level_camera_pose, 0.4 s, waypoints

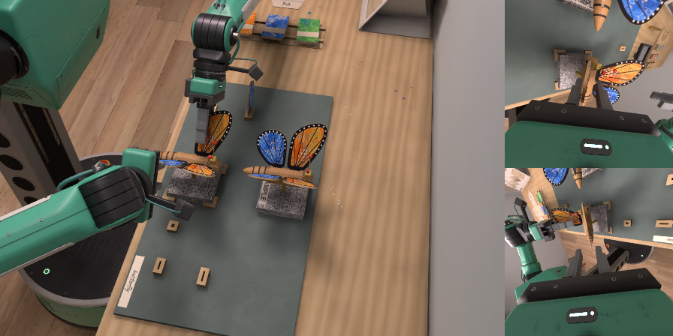R -180 794 586, 12 70 70, -16 71 -69, 26. L -114 885 752, -14 78 -60, -16 -62 -77, 26. Camera 1015, -1 80 60, 100 1 0
R455698396512570570484571431026 L472721438486578440484438423026

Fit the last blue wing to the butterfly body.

R455698397512571570484571431026 L474709448
